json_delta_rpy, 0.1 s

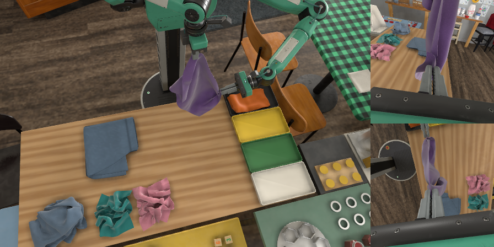R 494 -43 597, 0 5 -100, 100 -1 0, 2. L 494 111 300, 0 -96 -27, -100 1 0, 3. Base. Camera 1034 -239 1293, -39 13 -91, 25 97 3

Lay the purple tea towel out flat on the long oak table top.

{"right": {"position": {"x": -0.2, "y": 4.0, "z": 5.2}, "rotation": {"roll": -0.8, "pitch": 0.0, "yaw": 0.0}, "grip": 0.03}, "left": {"position": {"x": 0.0, "y": -2.8, "z": -6.2}, "rotation": {"roll": -1.5, "pitch": 0.1, "yaw": 0.2}}}
